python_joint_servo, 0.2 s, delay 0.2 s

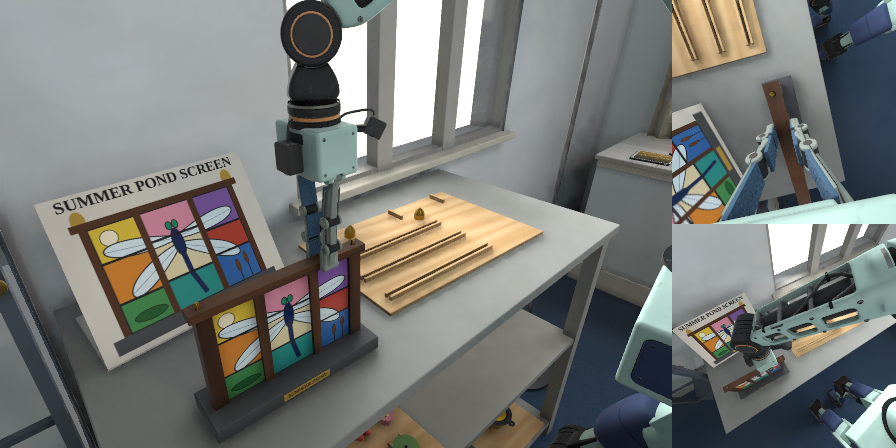R joints 2 34 41 102 -26 54 -31, 458 234 199, 0 0 -100, -99 16 0, 21. Torso joints 379. Base. Camera 83 585 504, 62 -63 -46, -72 -69 -3
arm.servo_j([0.039, 0.588, 0.713, 1.783, -0.461, 0.947, -0.547])
arm.gripper.move(0.021)
torso.move(0.379)
base.move(0.000, 0.000, 0.000)

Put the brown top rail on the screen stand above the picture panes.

arm.gripper.move(0.040)
